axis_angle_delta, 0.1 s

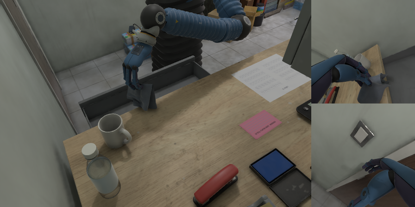R 844 87 516, 0 0 -100, 100 0 0, 116, tips 15 -27 139, 23 111 142, 6 111 142, -11 112 137. L 654 762 269, 11 6 -99, -89 -45 -13, 0, tips 14 -31 144, 23 -45 143, 6 -46 142, -10 -42 138. Camera 849 1355 777, -29 -65 -71, -87 48 -9

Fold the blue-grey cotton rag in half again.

right position: 0.0 0.0 0.0; rotation: 0.73 -0.69 -0.03 0.1
left position: 1.2 -4.6 -0.2; rotation: -0.04 -0.04 -1.00 9.0; thumb: 0.1 -1.4 -0.1; index: -0.2 0.9 -0.4; middle: 0.0 0.4 -0.2; ring: 0.0 0.0 0.0
